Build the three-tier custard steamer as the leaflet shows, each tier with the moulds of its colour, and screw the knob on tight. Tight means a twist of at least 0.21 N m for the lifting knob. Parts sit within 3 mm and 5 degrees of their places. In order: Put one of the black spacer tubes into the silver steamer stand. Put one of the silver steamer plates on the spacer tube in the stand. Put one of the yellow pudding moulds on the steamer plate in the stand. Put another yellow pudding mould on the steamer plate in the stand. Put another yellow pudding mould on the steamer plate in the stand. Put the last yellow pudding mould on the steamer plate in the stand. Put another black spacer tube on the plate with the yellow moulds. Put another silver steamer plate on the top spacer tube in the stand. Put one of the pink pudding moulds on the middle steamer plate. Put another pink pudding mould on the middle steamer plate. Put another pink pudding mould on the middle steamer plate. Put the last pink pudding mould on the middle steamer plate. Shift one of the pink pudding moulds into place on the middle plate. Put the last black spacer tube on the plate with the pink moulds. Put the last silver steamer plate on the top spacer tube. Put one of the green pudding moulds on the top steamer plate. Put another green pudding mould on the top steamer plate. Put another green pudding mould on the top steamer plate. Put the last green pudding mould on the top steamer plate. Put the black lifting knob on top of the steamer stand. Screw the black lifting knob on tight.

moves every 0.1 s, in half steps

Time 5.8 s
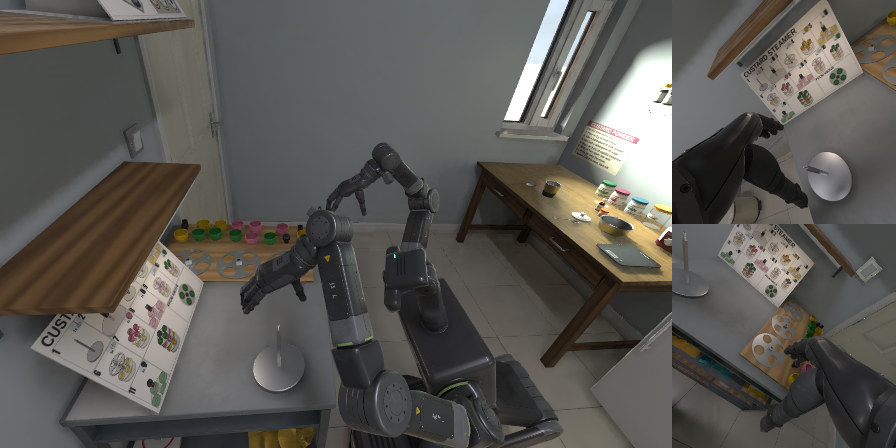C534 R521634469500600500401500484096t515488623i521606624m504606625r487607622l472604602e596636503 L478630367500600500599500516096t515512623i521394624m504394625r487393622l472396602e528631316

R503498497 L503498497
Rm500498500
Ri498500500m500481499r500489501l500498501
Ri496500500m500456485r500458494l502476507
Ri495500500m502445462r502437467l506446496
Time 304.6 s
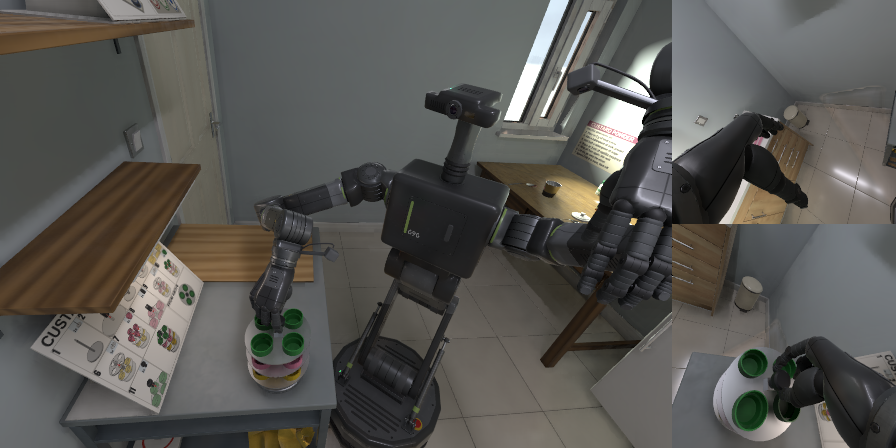C534 R479647365500600501465501406007t503531625i528562625m507545569r490541563l479540556e461630455 L579550319500600500556500583096t515512623i521394624m504394625r487393622l472396602e644560338

Rt512504498i492494497
Rt512506498i491493498
Rt512507498i492492498
Rt510509498
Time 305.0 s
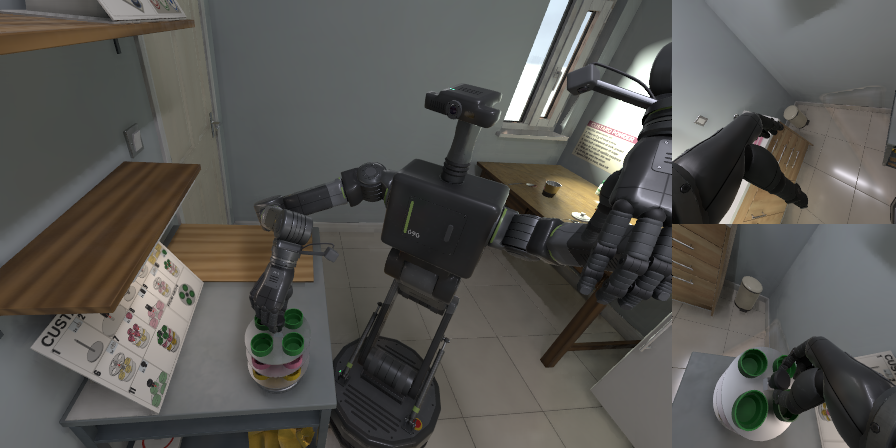C534 R479647365500600501465501406014t512526625i518566626m507545569r490541563l479540556e461630455 L579550319500600500556500583096t515512623i521394624m504394625r487393622l472396602e644560338

Rt508510497i498490497
Rt503498500i498502500
Rt502495500i498505500
Rt499496500i500505500
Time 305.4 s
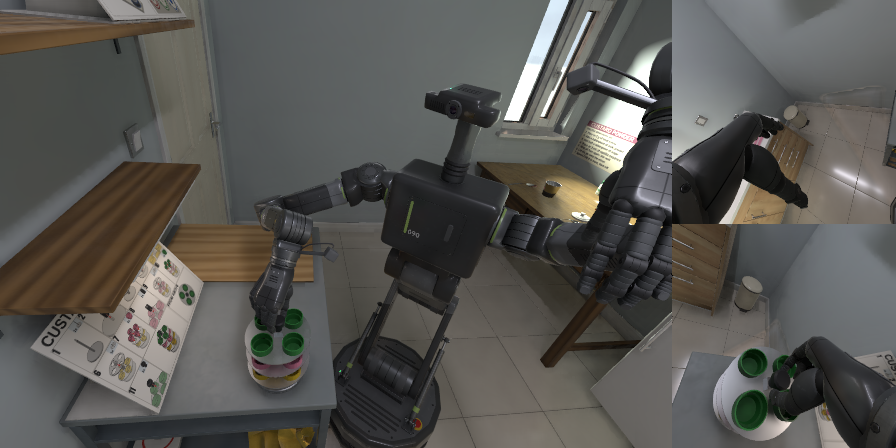C534 R479647366500600501465501406019t517522625i514570626m507545569r490541563l479540556e461630455 L579550319500600500556500583096t515512623i521394624m504394625r487393622l472396602e644560338

Rt492498500i507502500
Rt485503500i515497500
Rt482507500i517492500
Rt488509499i512491499
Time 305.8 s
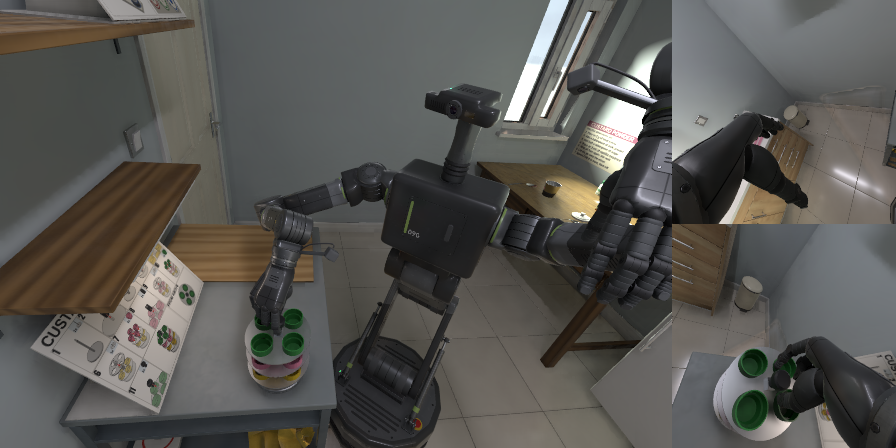C534 R479647365500600501465501406015t500525625i531566626m507545569r490541563l479540556e461630455 L579550319500600500556500583096t515512623i521394624m504394625r487393622l472396602e644560338

Rt497510500i503491499
Rt505511499i496490498
Rt508511499i493490497
Rt508505500i494493498
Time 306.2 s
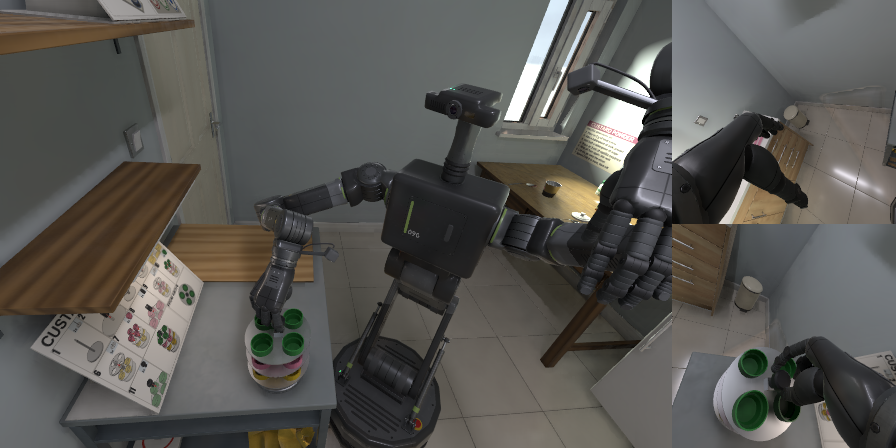C534 R479647365500600501465501406003t500534624i531559625m507545569r490541563l479540556e461630455 L579550319500600500556500583096t515512623i521394624m504394625r487393622l472396602e644560338

Rt508503500
Rt509503500i494495498
Rt510504499i493495498
Rt511505498i492495497
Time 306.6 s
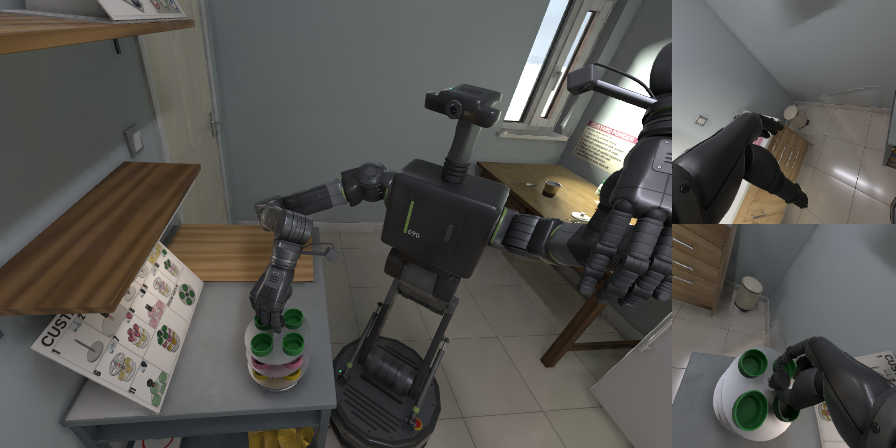C534 R479647365500600501465501406008t503530625i527563626m507545569r490541563l479540556e461630455 L579550319500600500556500583096t515512623i521394624m504394625r487393622l472396602e644560338

Rt512506498i492494497
Rt512507497i493492497
Rt511509498i494491498
Rt509510498
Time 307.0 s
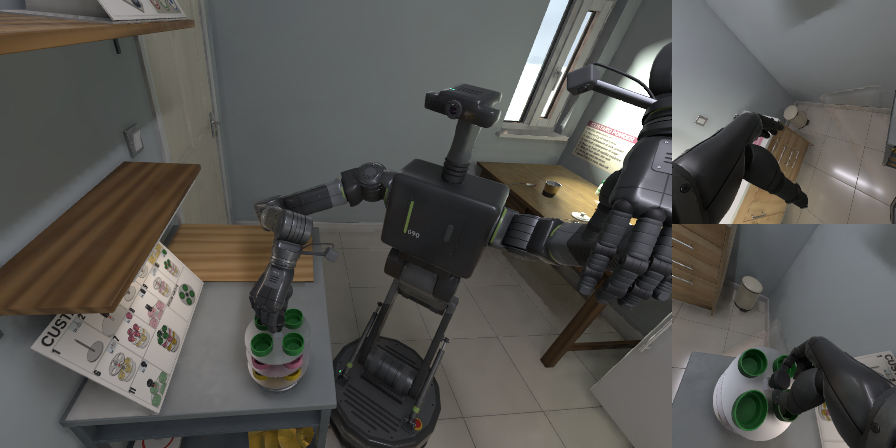C534 R479647365500600501465501406015t514525625i516566625m507545569r490541563l479540556e461630455 L579550319500600500556500583096t515512623i521394624m504394625r487393622l472396602e644560338

Rt504499500i497501500
Rt503496500i499504500
Rt501496500i499505500
Rt496497500i504503500
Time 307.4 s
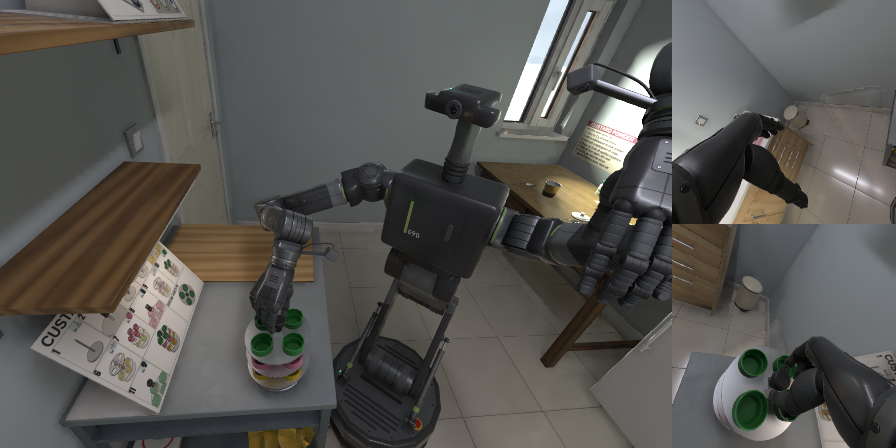C534 R479647366500600501465501406020t517522625i515570626m507545569r490541563l479540556e461630455 L579550319500600500556500583096t515512623i521394624m504394625r487393622l472396602e644560338

Rt487501500i511499500
Rt482506499i517494499
Rt484509499i515492499
Rt493509499i507491499
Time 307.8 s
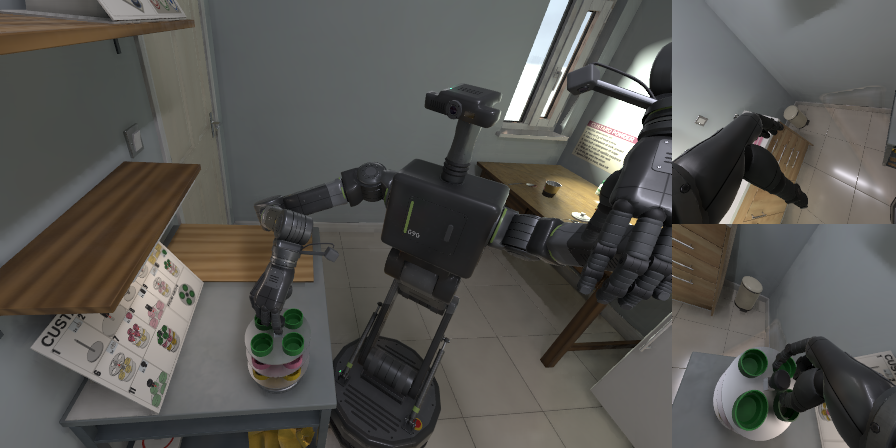C534 R479647365500600501465501406012t498527624i533564625m507545569r490541563l479540556e461630455 L579550319500600500556500583096t515512623i521394624m504394625r487393622l472396602e644560338

Rt502510500i499491499
Rt508511500i494489498
Rt509507500i494492498
Rt508505500
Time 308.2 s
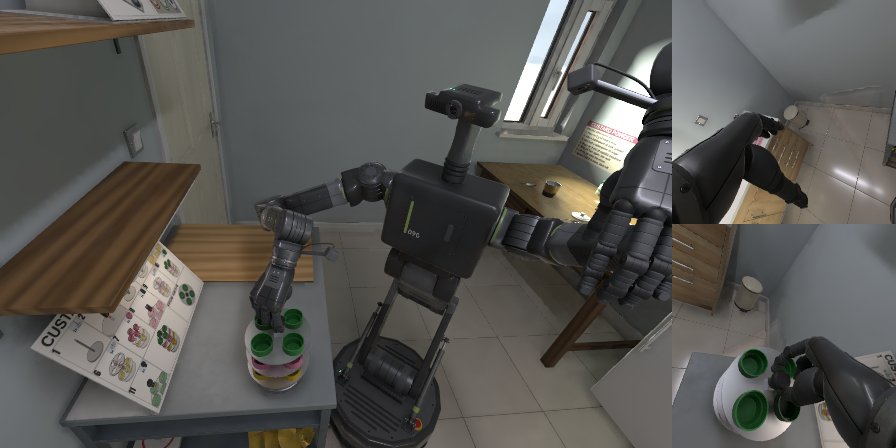C534 R479647365500600501465501406003t501534624i531559625m507545569r490541563l479540556e461630455 L579550319500600500556500583096t515512623i521394624m504394625r487393622l472396602e644560338

Rt508503500i494494498
Rt509503499i493495498
Rt511504499i492495498
Rt512505498i492494497
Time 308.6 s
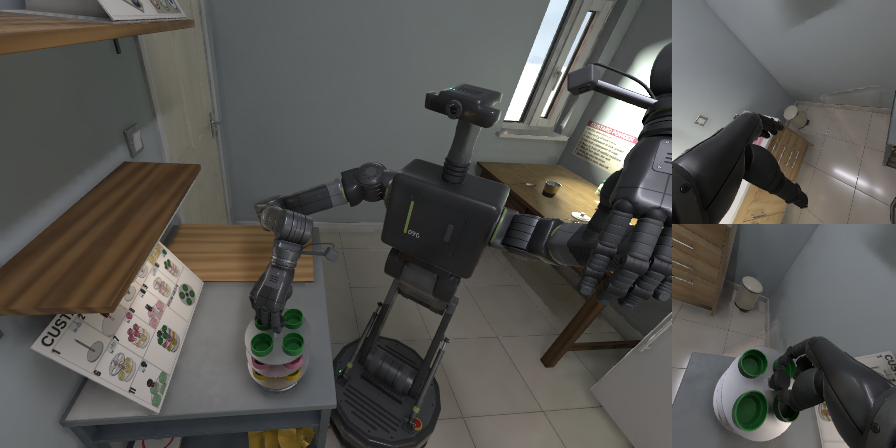C534 R479647365500600501465501406009t504529624i526563626m507545569r490541563l479540556e461630455 L579550319500600500556500583096t515512623i521394624m504394625r487393622l472396602e644560338

Rt512506498i492493497
Rt512508497i493492497
hold
Rt505500500i496501500
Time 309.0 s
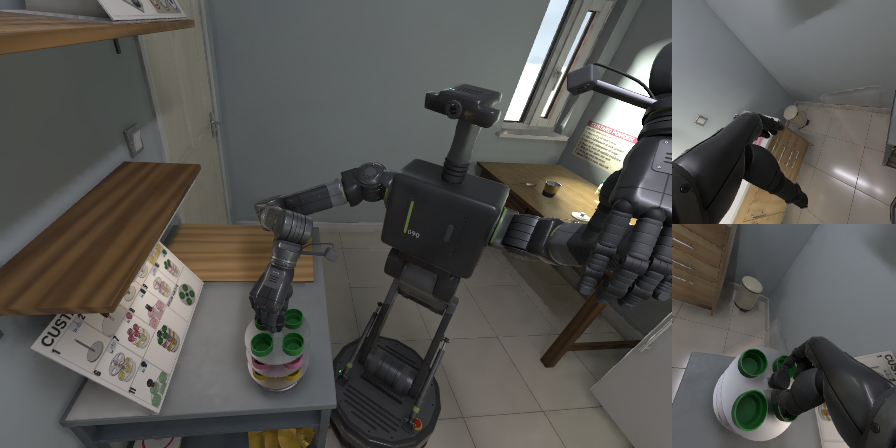C534 R479647365500600501465501406015t515525624i516566625m507545569r490541563l479540556e461630455 L579550319500600500556500583096t515512623i521394624m504394625r487393622l472396602e644560338

Rt503498500i498503500
Rt502496500i498505500
Rt499497500i502503500
Rt491499500i509501500
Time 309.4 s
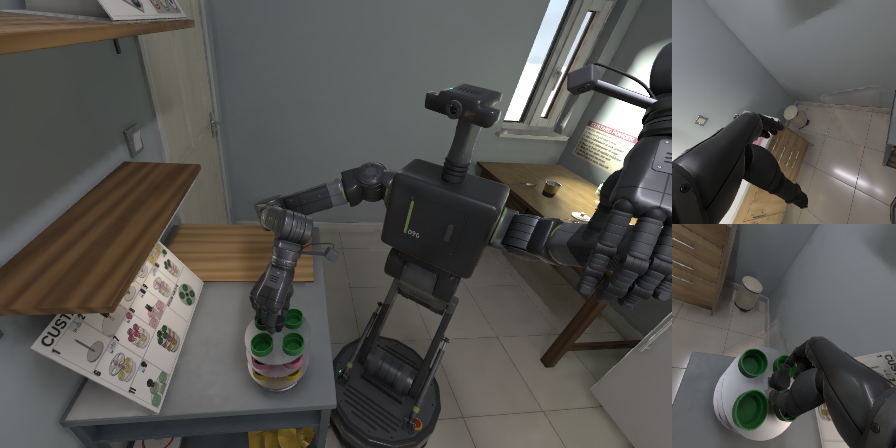C534 R479647366500600501465501406021t516521624i516571625m507545569r490541563l479540556e461630455 L579550319500600500556500583096t515512623i521394624m504394625r487393622l472396602e644560338

Rt483504500i515496500
Rt482508500i516492500
Rt489509500i510491500
Rt499510500i502491499
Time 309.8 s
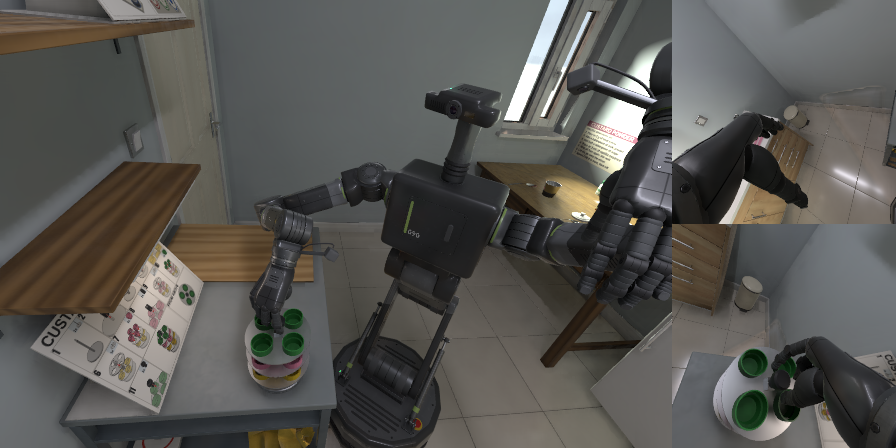C534 R479647365500600501465501406012t498527625i533564626m507545569r490541563l479540556e461630455 L579550319500600500556500583096t515512623i521394624m504394625r487393622l472396602e644560338

Rt506511499i495490498
Rt508510499i493490497
Rt508505500i494493498
Rt508503500
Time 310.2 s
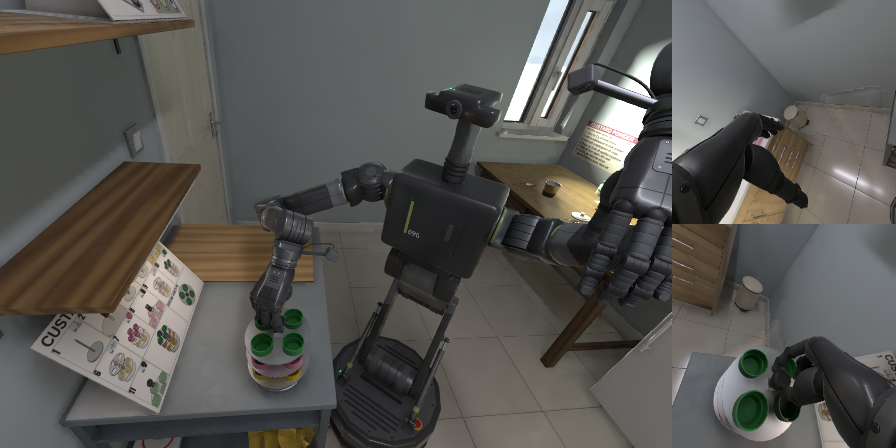C534 R479647365500600501465501406003t500534624i530560625m507545569r490541563l479540556e461630455 L579550319500600500556500583096t515512623i521394624m504394625r487393622l472396602e644560338

Rt509503499i494494497
Rt511504498i493495497
Rt512505498i492494497
Rt512506498i492493497
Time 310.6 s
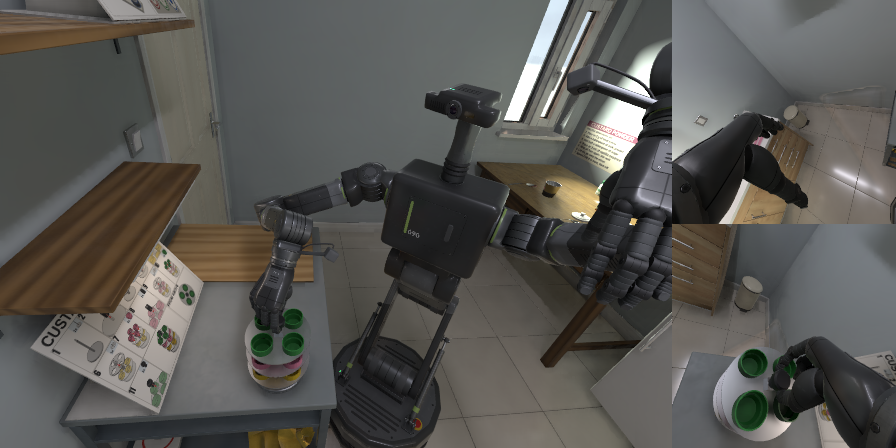C534 R479647365500600501465501406012t507528624i523565625m507545569r490541563l479540556e461630455 L579550319500600500556500583096t515512623i521394624m504394625r487393622l472396602e644560338

Rt512508498i493492497
Rt510509498i494491498
Rt509510498
Rt504499500i497501500
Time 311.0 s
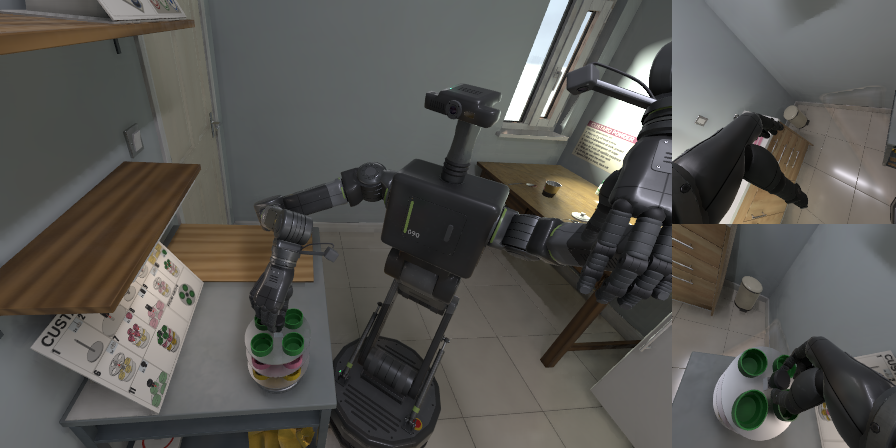C534 R479647366500600501465501406015t515526625i515567626m507545569r490541563l479540556e461630456 L579550319500600500556500583096t515512623i521394624m504394625r487393622l472396602e644560338

Rt503496500i499504500
Rt500495499
Rt494497499i506503499
Rt486501500i513498500
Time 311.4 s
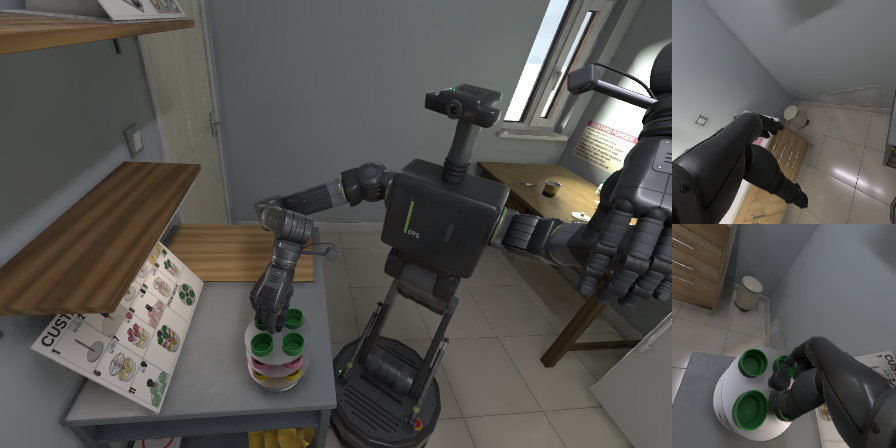C534 R479647365500600501465501406021t513521624i518571625m507545569r490541563l479540556e461630455 L579550319500600500556500583096t515512623i521394624m504394625r487393622l472396602e644560338

Rt482507500i517494500
Rt486509500i513491500
Rt494510500i505491499
Rt503510500i497490498
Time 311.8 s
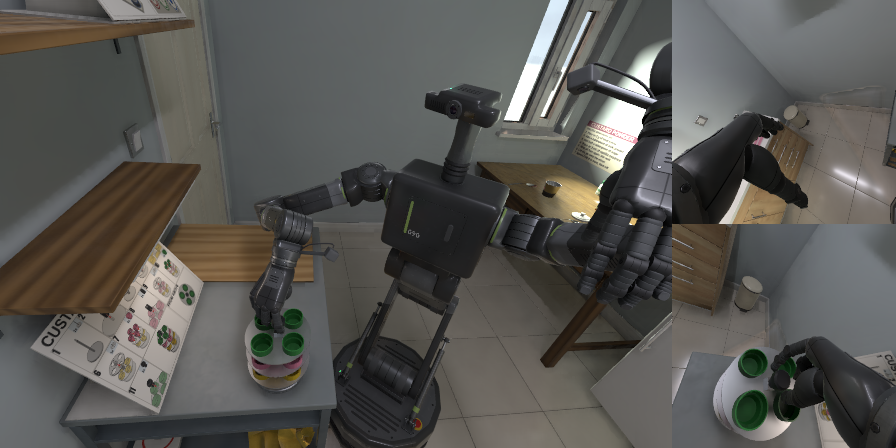C534 R479647365500600501465501406009t497529624i533562625m507545569r490541563l479540556e461630455 L579550319500600500556500583096t515512623i521394624m504394625r487393622l472396602e644560338

Rt508511499i494490497
Rt509506500i494493498
Rt508504500
Rt509503500i494494498
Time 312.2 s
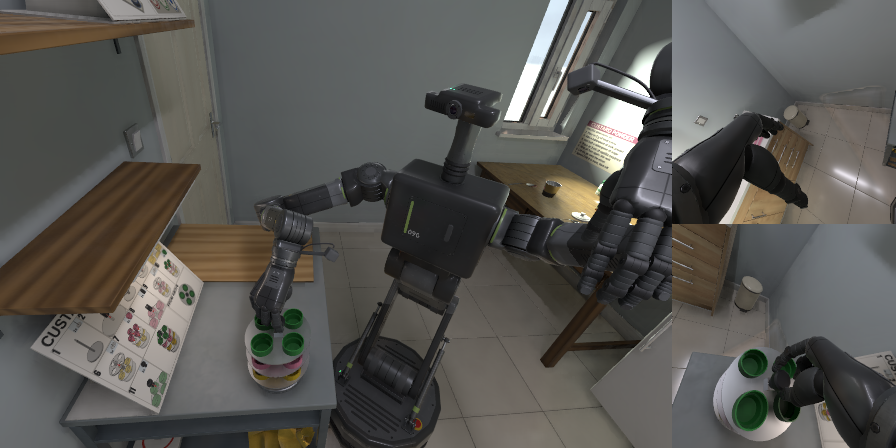C534 R479647365500600501465501406005t501532625i530560625m507545569r490541563l479540556e461630455 L579550319500600500556500583096t515512623i521394624m504394625r487393622l472396602e644560338

Rt510504499i493494498
Rt511504498i492495497
Rt512506498i492494497
Rt512507498i492493497
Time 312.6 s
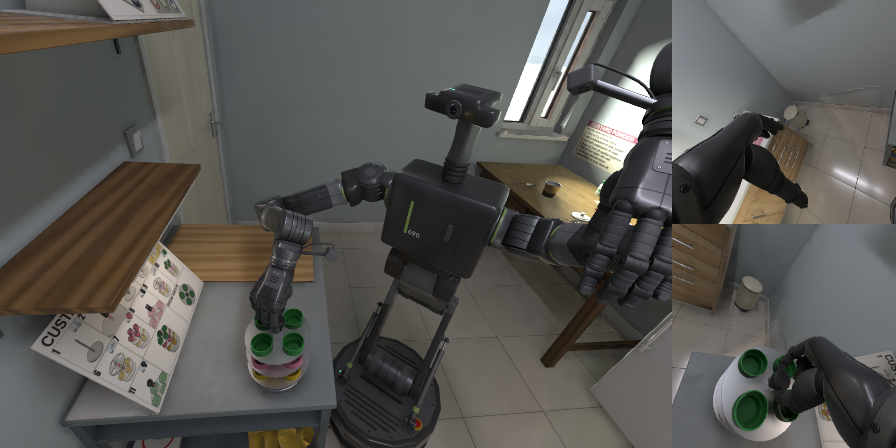C534 R479647365500600501465501406013t508526625i522565625m507545569r490541563l479540556e461630455 L579550319500600500556500583096t515512623i521394624m504394625r487393622l472396602e644560338

Rt511509498i493492498
Rt510510498
Rt505500499i498501500
Rt503497499i499503500
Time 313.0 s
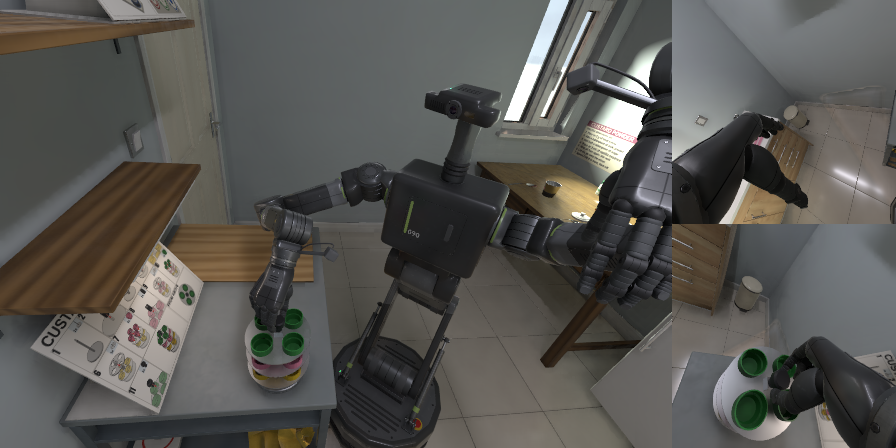C534 R479647366500600501465501406016t516524625i515568626m507545569r490541563l479540556e461630455 L579550319500600500556500583096t515512623i521394624m504394625r487393622l472396602e644560338

Rt501496500i499504500
Rt497497500i503503500
R501498502t489499500i510500500
Rt483504500i516495500
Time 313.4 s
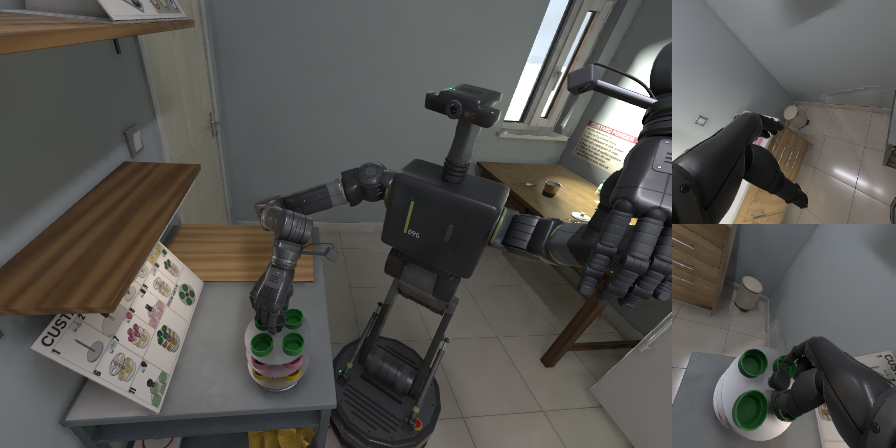C534 R479647365500600501465501406021t510521624i521570626m507545569r490541563l479540556e461630455 L579550319500600500556500583096t515512623i521394624m504394625r487393622l472396602e644560338

Rt483508500i516492500
Rt491509500i509492499
Rt500510500i500491499
Rt507511499i494490497
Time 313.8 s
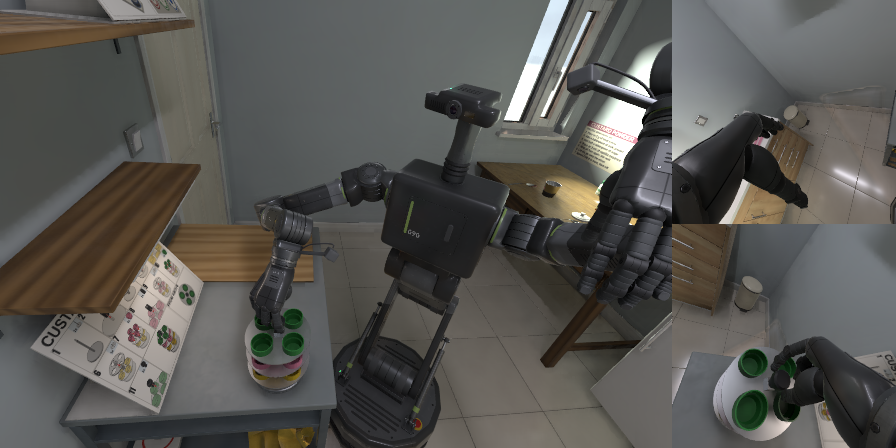C534 R479647365500600501465501406007t498530625i533561625m507545569r490541563l479540556e461630455 L579550319500600500556500583096t515512623i521394624m504394625r487393622l472396602e644560338

Rt508510499i494490498
Rt508505500i495493498
Ri494494498
Rt509503499i493495497
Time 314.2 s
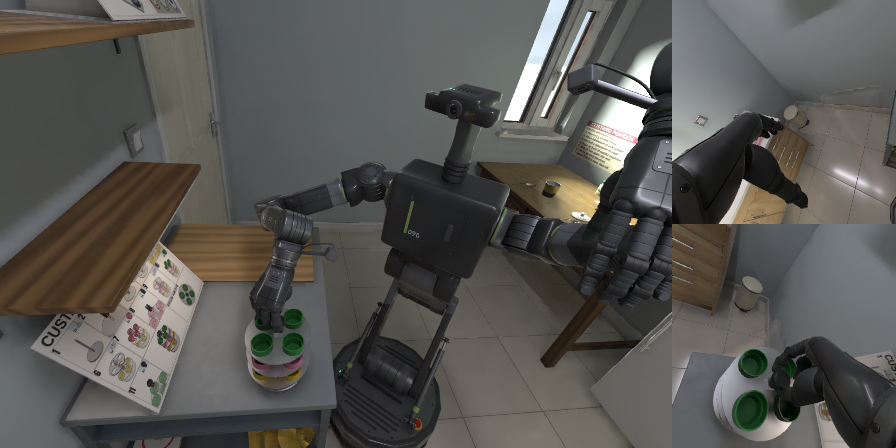C534 R479647365500600501465501406005t502532625i529561625m507545569r490541563l479540556e461630455 L579550319500600500556500583096t515512623i521394624m504394625r487393622l472396602e644560338

Rt510503498i492495497
Rt512504498i492494497
Rt512506498i492493497
Rt511508498i493492498
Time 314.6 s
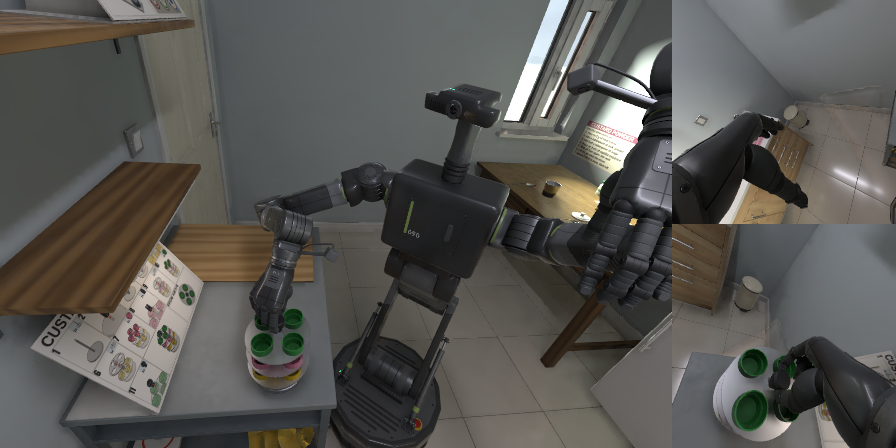C534 R479647365500600501465501406013t509527624i521565625m507545569r490541563l479540556e461630455 L579550319500600500556500583096t515512623i521394624m504394625r487393622l472396602e644560338

Rt510509498i495491498
hold
Rt503498500i498502500
Rt502495500i499505500
